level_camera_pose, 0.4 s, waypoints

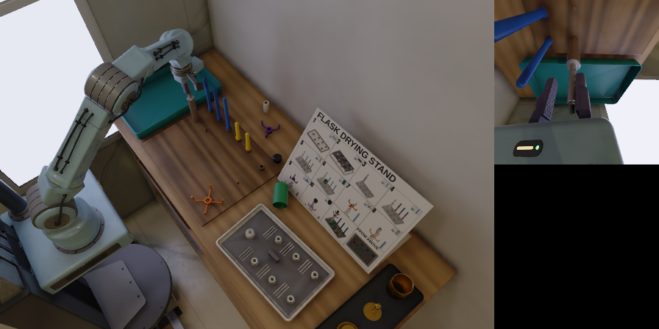R -254 961 925, -1 100 -1, -62 -1 -78, 30. Base. Camera 1145, -4 84 54, 100 5 0
R437740481499600499438499422030 B500500500

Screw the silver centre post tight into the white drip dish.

R437740481499600500438499422001
